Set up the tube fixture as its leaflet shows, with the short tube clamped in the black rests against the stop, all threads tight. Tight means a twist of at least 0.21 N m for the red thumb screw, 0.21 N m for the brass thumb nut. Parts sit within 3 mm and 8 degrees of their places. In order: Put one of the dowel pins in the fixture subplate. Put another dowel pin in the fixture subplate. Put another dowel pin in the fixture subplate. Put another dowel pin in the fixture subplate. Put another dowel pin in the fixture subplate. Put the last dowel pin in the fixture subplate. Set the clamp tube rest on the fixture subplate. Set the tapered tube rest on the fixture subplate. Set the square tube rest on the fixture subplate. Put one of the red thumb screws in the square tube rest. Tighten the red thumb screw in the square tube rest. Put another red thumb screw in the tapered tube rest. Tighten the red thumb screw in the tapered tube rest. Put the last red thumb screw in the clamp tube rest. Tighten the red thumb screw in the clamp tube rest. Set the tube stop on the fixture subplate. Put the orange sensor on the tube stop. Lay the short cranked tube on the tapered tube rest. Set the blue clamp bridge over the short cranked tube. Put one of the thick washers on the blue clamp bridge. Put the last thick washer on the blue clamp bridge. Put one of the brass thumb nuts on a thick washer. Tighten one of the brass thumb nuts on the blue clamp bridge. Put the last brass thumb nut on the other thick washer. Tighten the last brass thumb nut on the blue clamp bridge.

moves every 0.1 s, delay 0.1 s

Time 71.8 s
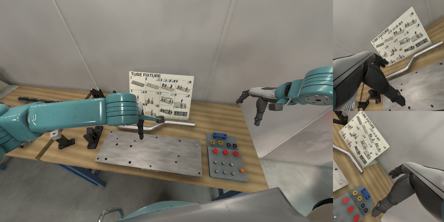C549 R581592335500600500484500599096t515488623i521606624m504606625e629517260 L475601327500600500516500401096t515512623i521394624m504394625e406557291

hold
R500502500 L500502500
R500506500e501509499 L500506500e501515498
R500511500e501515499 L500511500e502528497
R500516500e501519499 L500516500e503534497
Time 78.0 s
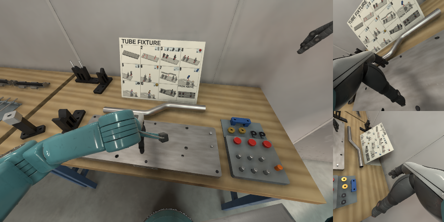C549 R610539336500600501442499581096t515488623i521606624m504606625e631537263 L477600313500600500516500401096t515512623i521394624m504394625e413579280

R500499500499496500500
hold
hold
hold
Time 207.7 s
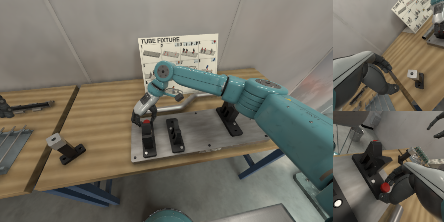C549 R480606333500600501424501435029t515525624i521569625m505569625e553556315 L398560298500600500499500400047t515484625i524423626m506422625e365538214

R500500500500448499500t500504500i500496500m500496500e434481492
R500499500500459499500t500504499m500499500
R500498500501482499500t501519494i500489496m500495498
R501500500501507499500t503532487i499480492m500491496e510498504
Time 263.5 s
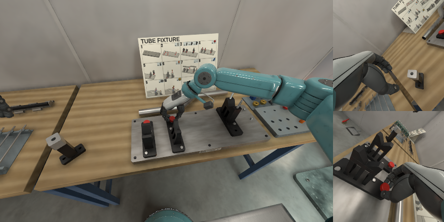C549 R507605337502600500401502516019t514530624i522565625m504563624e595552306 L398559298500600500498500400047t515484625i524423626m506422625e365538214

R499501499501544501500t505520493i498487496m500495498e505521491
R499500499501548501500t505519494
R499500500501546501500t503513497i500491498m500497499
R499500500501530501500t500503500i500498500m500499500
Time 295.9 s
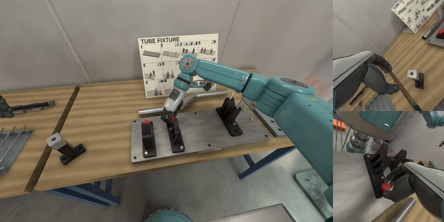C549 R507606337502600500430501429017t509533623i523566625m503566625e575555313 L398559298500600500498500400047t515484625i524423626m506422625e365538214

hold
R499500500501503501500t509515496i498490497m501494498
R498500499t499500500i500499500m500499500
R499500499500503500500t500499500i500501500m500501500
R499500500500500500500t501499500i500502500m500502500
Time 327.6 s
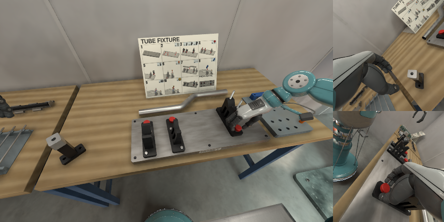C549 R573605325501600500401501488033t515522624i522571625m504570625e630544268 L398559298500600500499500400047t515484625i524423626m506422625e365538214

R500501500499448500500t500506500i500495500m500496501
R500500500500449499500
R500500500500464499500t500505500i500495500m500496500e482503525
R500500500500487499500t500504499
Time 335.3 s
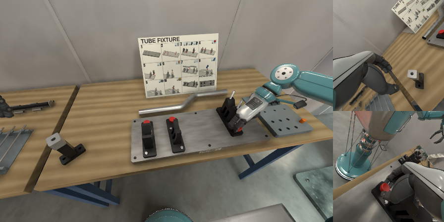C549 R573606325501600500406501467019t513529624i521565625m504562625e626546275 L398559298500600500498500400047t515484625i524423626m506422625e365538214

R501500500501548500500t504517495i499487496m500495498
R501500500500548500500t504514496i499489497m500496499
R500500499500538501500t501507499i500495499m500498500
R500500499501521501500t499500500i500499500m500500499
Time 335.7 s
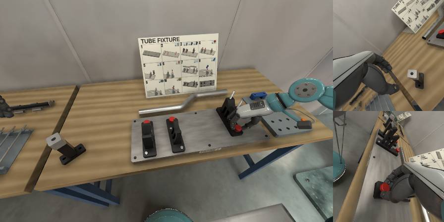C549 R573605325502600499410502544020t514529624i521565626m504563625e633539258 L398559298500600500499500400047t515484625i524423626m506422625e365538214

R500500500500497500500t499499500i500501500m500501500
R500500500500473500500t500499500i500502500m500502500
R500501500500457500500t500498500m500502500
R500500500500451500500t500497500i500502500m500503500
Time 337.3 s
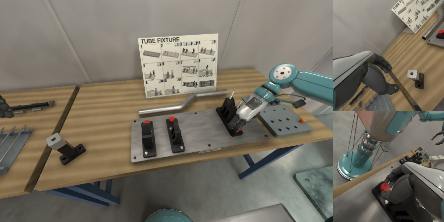C549 R573606325501600499406501465019t513530623i523564625m504563624e626546276 L398559298500600500498500400047t515484625i524423626m506422625e365538214

R500500500501547500500t506526490i497483494m500493498
R500500500501548501500t505522492i497485495m500495498
R500500500501540501500t502513497i499491498m500497499
R500500500500524501500t499501500i501499500m501500500
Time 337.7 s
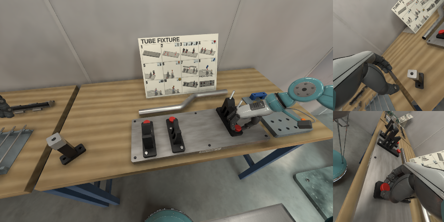C549 R573606325502600500409501541019t515530624i522565625m504563624e633539258 L398559298500600500499500400047t515484625i524423626m506422625e365538214

R500500501500502501500t499499500i501500500m500501500
R500501501499477500500i501501500m500502500
R500501500499459500500t500499500i500502500m500502500
R499500500500452500500t500498500m500503500
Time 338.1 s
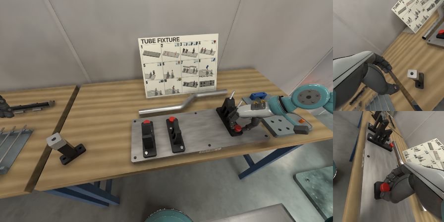C549 R574606325501600500408501539023t514528624i523567626m504564624e632540260 L398559298500600500499500400047t515484625i524423626m506422625e365538214

R499499500500449500500t500495499i499504499m500505500e485515537
R500499500499448500500t501496500i499504500
R500500501499449500500t501504501i498496500m500497501
R500501500499449499500t501504501i499496501m500496501e476509538
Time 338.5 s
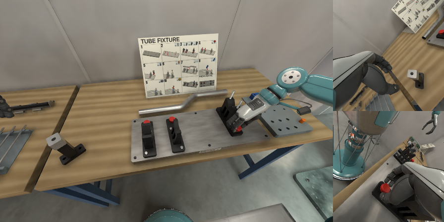C549 R573606325501600500406501467031t514524624i522570625m504569625e626546274 L398559298500600500499500400047t515484625i524423626m506422625e365538214

R500500500500456499500t501505500i499495500m500496500
R500499501500477499500i500499499m500500499
R500500500500502499500t501513496i500492497m501497498
R500500500500526499500t501523493i499486496m501494498
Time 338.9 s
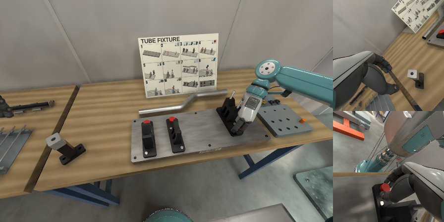C549 R574606325500600500439500421024t516527625i521567626m504565625e619549286 L398559298500600500499500400047t515484625i524423626m506422625e365538214

R500499500500541500500t503530488i499480493m501491497
R500499500500547500500t504531487i499480493m500491497
R499499500501548500500t504530488i499480493m500490497
R499499500501548500500t504527489i499481493m500491497
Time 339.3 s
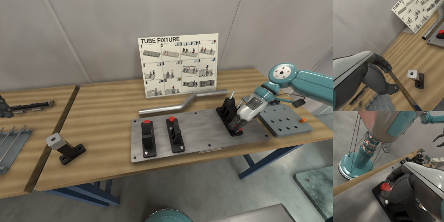C549 R573606325501600500408501461019t515530624i521565625m504564624e625547276 L398559298500600500498500400047t515484625i524423626m506422625e365538214

R500499500501547500500t503523492i499485495m500493498
R500500501500547501500t503522493i499486496m500494498
R500499501500543501500t502514496i499491498m500496499
R500499501501528501500t500503499i500498499m500499499
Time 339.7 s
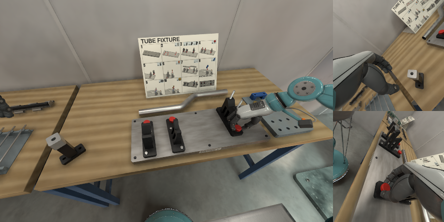C549 R573606325502600500405502531019t515530624i522565625m504564625e632541261 L398559298500600500499500400047t515484625i524423626m506422625e365538214

R499500501501513501500t500499500i500500499m500501500
Rt500499500i500501500m500502500
R500500500t500499500i500502500m500502500
Rt500499499i500503500m500503500
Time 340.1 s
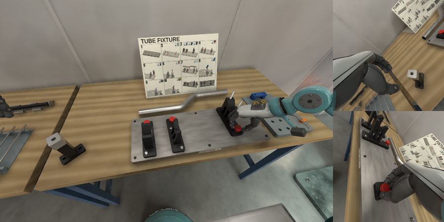C549 R573606325501600500416500555025t515526625i522567625m504566625e633538257 L398559298500600500499500400047t515484625i524423626m506422625e365538214

R500500500t500496499i500505500m500504500
Rt501495499i499504500m500504500
R500500500499495499500t501497500i499502500
R500500500499477499500
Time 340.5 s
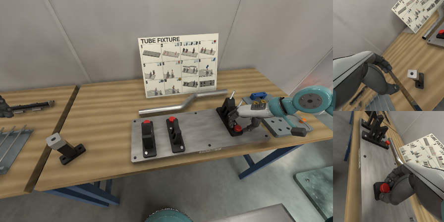C549 R573606325501600500416500554033t515523624i522571625m504570625e633538257 L398559298500600500499500400047t515484625i524423626m506422625e365538214

R500500500500461500500m500501501
R500500500500453501500t500501501
R500500500500450500500e486514536
R499500501500448500500
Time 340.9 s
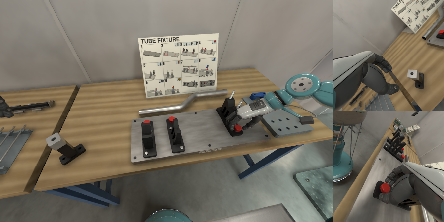C549 R573606325501600500400501500033t515522624i521571625m504571626e631543265 L398559298500600500499500400047t515484625i524423626m506422625e365538214

R500500501499448499500t500503500i500498501m500497500
R500501500499449499500t500506500i500496501m500494500
R500500500500453499500i500495500e477507533
R500500500500473499500t500505500i500494500m500495500
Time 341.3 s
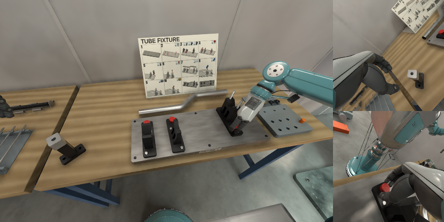C549 R573606325500600500434500425025t515527625i521568626m504566626e620549285 L398559298500600500499500400047t515484625i524423626m506422625e365538214

R500500500500497499500t500508498i500494499m500498499
R500501500500521499500t501518494i499488496m501496497
R500501500500539499500t502522492i499486495m501495497
R501500500500547500500t503519494i499488496m500496498
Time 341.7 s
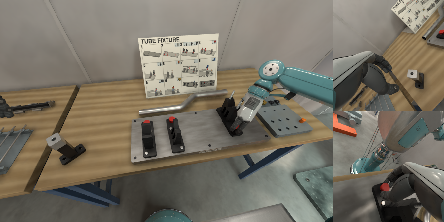C549 R573606325501600500424501436020t514529624i521565625m504563624e620549284 L398559298500600500498500400047t515484625i524423626m506422625e365538214

R500500499500548500500t503519494i499486496m500495499
R500500500501548500500t504523492i499484495m500493498
R500500500501548500500m500494498
R500500500501547500500t504521493i499485495
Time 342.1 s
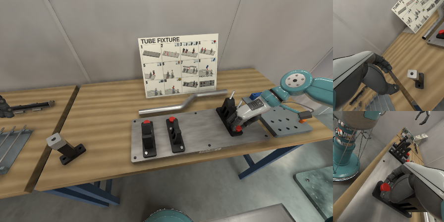C549 R573606325502600500400502502020t514529624i521565625m504563624e629544269 L398559298500600500498500400047t515484625i524423626m506422625e365538214

R500500500501544501500t503515496i499489497m500497499
R500499500501531501500t501505499i500496499m500499500
R500500500t499500500i500501500m500501500
R500500500499486500500t500499500i500501500m500501500
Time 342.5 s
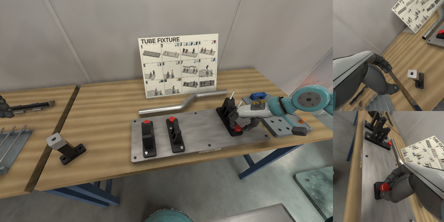C549 R573606325501600500415501553022t514528624i521566625m504563625e633538257 L398559298500600500499500400047t515484625i524423626m506422625e365538214

R500500500499465500500t500499500i500502500m500502500
R500500500499454500500t500498500i500502500m500502500
R500500500500450500500t500496500i500504500m500504500e486515537
R499500500500448500500
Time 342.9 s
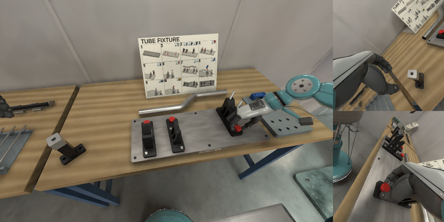C549 R573606325501600500400501504026t514526624i521569626m504566625e631542264 L398559298500600500499500400047t515484625i524423626m506422625e365538214

R499500501499448500500t501503500i500497500m501499501
R500500500499449499500t501506500i500494500m501496501
R500500500500450499500i500494500e476508535
R500500500500468499500t500503499i500498499m500500499
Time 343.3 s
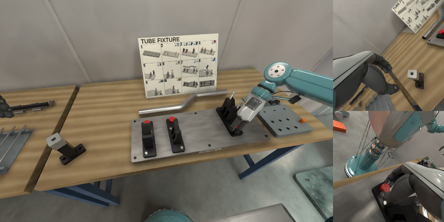C549 R573606325500600500425500433024t515527625i521567626m504565626e623549281 L398559298500600500499500400047t515484625i524423626m506422625e365538214

R500500500499492499500t501511497i499494498m500498498
R500500500500517499500t501518494i499489496m500496497
R500500500500536499500t501519494m500495498
R500500500500546500500t502519493i499488496
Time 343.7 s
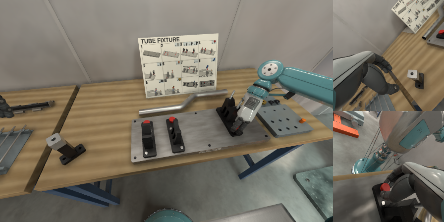C549 R573606325501600500426501433021t515529624i521565625m504564624e620549284 L398559298500600500498500400047t515484625i524423626m506422625e365538214

R500499500501548500500t502520493m500495498
R500499500501548500500t502521493i499487496m500494498
R500499500501548501500t502523492i500485495
R500499501501548501500t503526490i500483494m500493497
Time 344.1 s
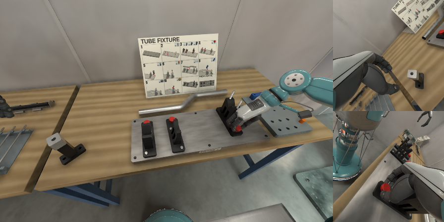C549 R573606325501600500400501507020t515530624i521565625m504564624e630543266 L398559298500600500498500400047t515484625i524423626m506422625e365538214

R500499501501546500500t503523492i499485495m500494498
R499499501500533501500t501509497i499494498m500497499
R499499501500517501500t500499500i499500500m500501500
R500500501500492500500t500499500i499501500m500502500
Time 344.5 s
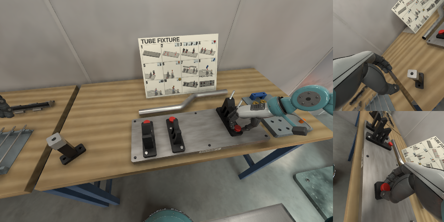C549 R573606325501600500414501551021t514529624i522565625m503564624e633539258 L398559298500600500499500400047t515484625i524423626m506422625e365538214

R500500501500468500500t501499500i499502500m500503500
R500500501500455500500t500498500i500502500m500503500
R500500500499450500500t500497500i500503500m500503500e487515536
R499500500499448500500
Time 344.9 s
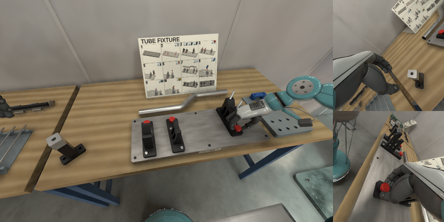C549 R573606325501600500400501508026t515527624i521568625m503567624e631542264 L398559298500600500499500400047t515484625i524423626m506422625e365538214

R499499500499447500500t500499500i500501500m501502501
R499500499499448500500t500504500i500496500m501497501
R500500499499448500500
R500500500499463499500i500496500m500496500
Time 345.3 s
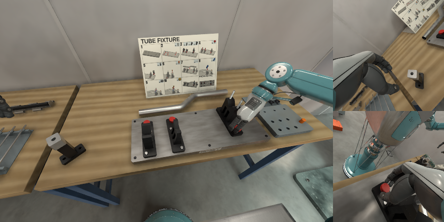C549 R573606325500600501429501429025t515527624i521567625m504567625e621549284 L398559298500600500499500400047t515484625i524423626m506422625e365538214

R499500500499487499500t500499500i500501500m500501500
R500500500500512500500t501514496i500491497m500496498e506495493
R501500500500533500500t503529490i499482494m500492497
R500500499500544500500t505536484i499476491m500488496
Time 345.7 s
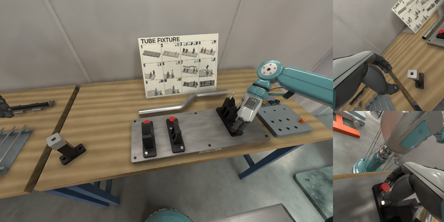C549 R573606325501600500422501437020t514530623i521566625m504564624e622548282 L398559298500600500498500400047t515484625i524423626m506422625e365538214

R500499499500547500500i499476491
R500499499500548500500i499476491m501489496
R500500499501548500500t506532486i499477491m501491496
R500500499501548500500t505528489i499480493m501492497
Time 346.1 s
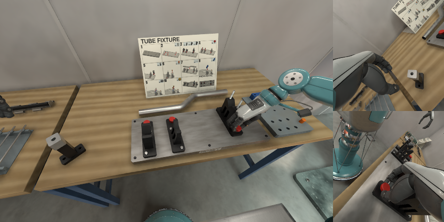C549 R574606325502600500400502494019t514531623i521566625m504563624e628545271 L398559298500600500498500400047t515484625i524423626m506422625e365538214

R500500500501548501500t504523492i499484495m500493498
R499499500500537501500t502511497i499492498m500497499
R499499500500520501500t500501500i499500500m499500500
R499500500500508501500t500499500i500501500m500501500
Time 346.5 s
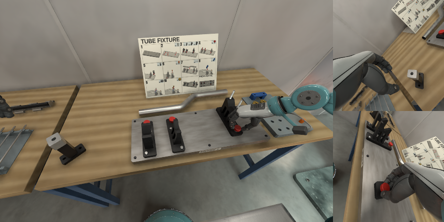C549 R573606325501600500415501553021t514529624i522566625m504564625e633539257 L398559298500600500499500400047t515484625i524423626m506422625e365538214

Ri500502500m500502500
Rt500500499i500502500m501502500
R500500500500500500500t501498500i500503500m500503500
Rt501495500i500504500m500504500
Rt502495500i499502500m500504500
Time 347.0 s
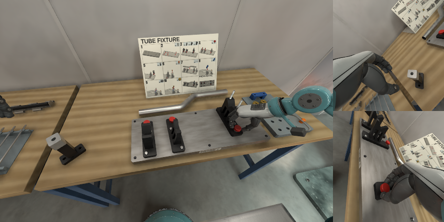C549 R573606325500600500416500555027t514526624i522569625m504567625e633538257 L398559298500600500499500400047t515484625i524423626m506422625e365538214

R500501500500488499500t501497500
R500501500500470499500
R500500501500457500500
R500499501499451500500t500501500m500501500
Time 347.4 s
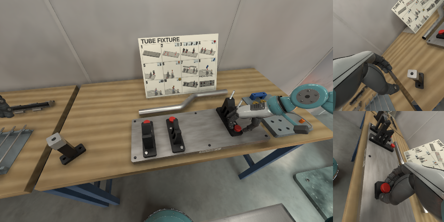C549 R573606325502600500407501536033t515522624i521571625m504570625e632540260 L398559298500600500498500400047t515484625i524423626m506422625e365538214

R500500500499449500500e484515538
R499500500499448500500
R499500500500448500500t500504500i500496500m500496500
R500501500500449499500e476509537
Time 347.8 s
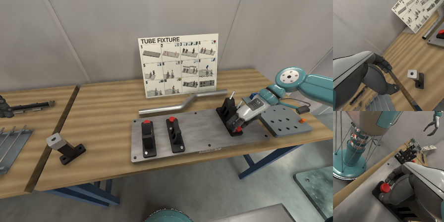C549 R573606325500600500411500455032t515523624i521571625m504571625e623548279 L398559298500600500499500400047t515484625i524423626m506422625e365538214

R501500500499460499500t500504500i500496500m500496500
R500499500499482499500t500503500i500496500m500496500
R500500500500507499500t500503500
R501501500500530499500t501510498i500494498m500498499
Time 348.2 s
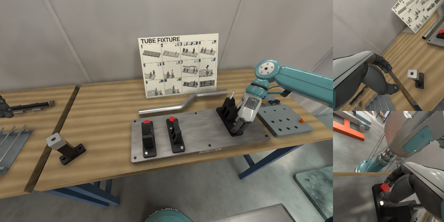C549 R573606325500600500439500421025t515527624i521567625m504566625e619549286 L398559298500600500499500400047t515484625i524423626m506422625e365538214

R501501500500543499500t502522493i500486496m500495498
R500500500500548500500t505531487i499480492m500492496
R500500500501549500500t505531486i499478491m500491496
R500500500501548500500t506531487i498478491m500490496
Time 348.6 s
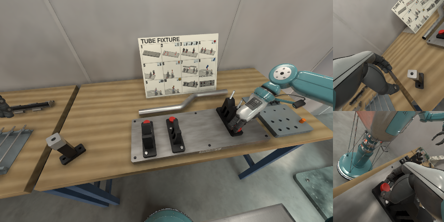C549 R573606325501600500407501464020t514530623i522565625m504564624e626547276 L398559298500600500498500400047t515484625i524423626m506422625e365538214

R500499500501547500500t505530488i498478492m500491497
R500500500501548501500t505528489i498480493
R500500500501540501500t502516495i500489497m501496499
R500499500500524501500t500502500i501499500m501500500
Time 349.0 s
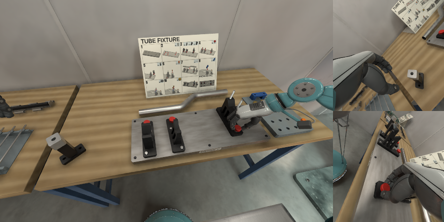C549 R573606325501600500409501542019t514530624i520565625m504563624e633539258 L398559298500600500499500400047t515484625i524423626m506422625e365538214

R500500501500502500500t500499500i501500500m500501500
R500500500500477500500i500501499m500502499
R500500500499459500500t500499499i500502499m500502499
R500500500499451500500t500498500i500502500m500503500
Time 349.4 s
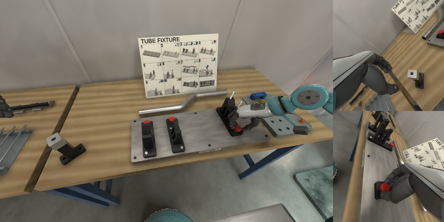C549 R574606325502600500408501540023t514528624i521567625m504564624e632540259 L398559298500600500499500400047t515484625i524423626m506422625e365538214

R499500500500449500500t499497499i500503500m500503500e485514537
R499500500499449500500
R500500501499449500500t501503501i500498501m500498502
R500501500499449499500t501502501m500498501
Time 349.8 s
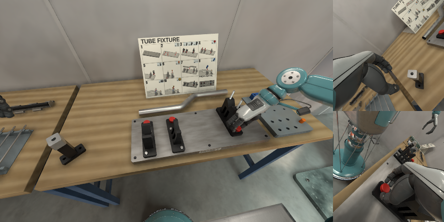C549 R573606325501600501405501467029t514525623i521570625m504568624e626546275 L398559298500600500498500400047t515484625i524423626m506422625e365538214

R500500500500456499500t501503501i500496500m500497501
R500500500500477499500t501500500i500498500m500499500
R500500500500502499500t501511498i499493498m500497499
R500500500500526499500t502524492i499484495m500492497e512493485
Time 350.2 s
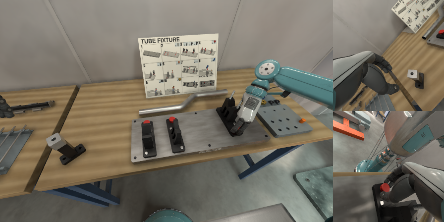C549 R573606325500600500439500421024t515527624i521567625m504565625e619550286 L398560298500600500499500400047t515484625i524423626m506422625e365538214

R500500500500541500500t504534486i499478491m501489495
R500500500500547500500t504530487i499480492m501491496
R500500499500548500500t504529489i499480493m501491497
R500500500501548500500t504527490i498482494
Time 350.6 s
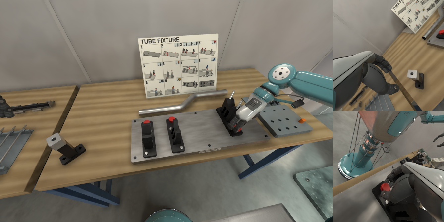C549 R573606325501600500405501470019t514530624i522565625m504563624e627546272 L398560298500600500498500400047t515484625i524423626m506422625e365538214

R500500500501547500500t504525491i498484495m500492497
R500500500501547500500t505522493i498486496m500494498
R500500500500543501500t503514496i500491497m500496498
R500500500500528502500t500503499i500498499m500499499
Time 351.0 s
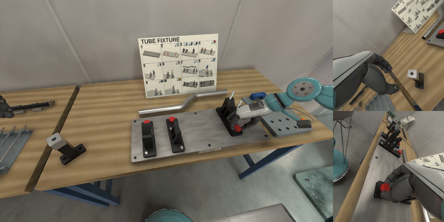C549 R573606325502600500408502538020t515529624i521565625m504563625e633539259 L398560298500600500499500400047t515484625i524423626m506422625e365538214

R500500500500507501500t499500500i501500500m500501500
R500500500500481500500t500499500i500501500m501501500
R500500501500462500500t500499500i500502500m501502500
R500500501500452500500t500498500i500502500m500502500
